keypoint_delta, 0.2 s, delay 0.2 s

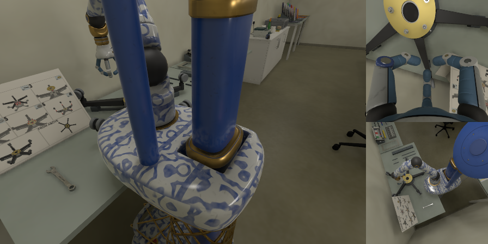R -369 307 875, 0 100 0, -66 0 -75, 27, tips 0 -23 133, 18 11 133, -18 10 133. Base. Camera 1296, -2 56 83, 100 3 0

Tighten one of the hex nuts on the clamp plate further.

R532532498498500496501500505t500502500i499499499m499500500
